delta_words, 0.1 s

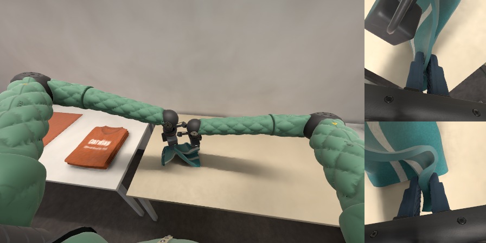R 71 643 498, 3 98 19, -17 -18 97, 15. L -60 568 429, 0 100 0, 30 0 -95, 7. Base. Camera 747, 0 66 75, 100 0 0

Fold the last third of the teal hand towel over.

R left 2 down 16 near 19 tipaway 2 cw 2 close 7 L left 1 down 1 near 1 cw 3 close 1 B500500500
